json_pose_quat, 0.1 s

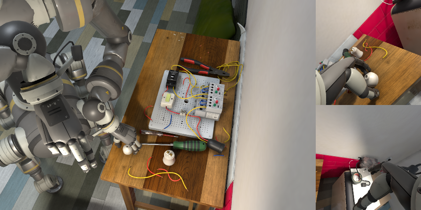R 595 53 985, 0 0 -100, 100 0 0, 81, tips 13 -11 103, 20 89 104, 5 90 105, -8 34 56, -18 33 50. L 444 190 575, 0 0 -100, -76 -65 0, 48, tips 13 -8 105, 20 -70 106, 5 -67 105, -9 -34 55, -18 -33 50. Camera 880 55 1445, -50 30 -81, 52 86 0
{"right": {"position": [0.595, 0.053, 0.985], "rotation": [0.000, -0.707, -0.707, 0.000], "gripper": 0.081, "thumb": [0.013, -0.011, 0.103], "index": [0.020, 0.089, 0.104], "middle": [0.005, 0.090, 0.105], "ring": [-0.008, 0.034, 0.056], "little": [-0.018, 0.033, 0.050]}, "left": {"position": [0.444, 0.190, 0.575], "rotation": [0.000, 0.908, -0.420, -0.002], "gripper": 0.048, "thumb": [0.013, -0.008, 0.105], "index": [0.020, -0.070, 0.106], "middle": [0.005, -0.067, 0.105], "ring": [-0.009, -0.034, 0.055], "little": [-0.018, -0.033, 0.050]}}

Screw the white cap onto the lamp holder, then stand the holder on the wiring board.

{"right": {"thumb": [0.013, -0.010, 0.103], "ring": [-0.008, 0.033, 0.056], "little": [-0.017, 0.032, 0.051]}, "left": {"position": [0.444, 0.190, 0.573], "rotation": [0.000, 0.908, -0.419, -0.001], "gripper": 0.040, "thumb": [0.013, -0.012, 0.105], "index": [0.020, -0.067, 0.106], "middle": [0.005, -0.062, 0.105], "ring": [-0.009, -0.034, 0.056], "little": [-0.017, -0.032, 0.049]}}
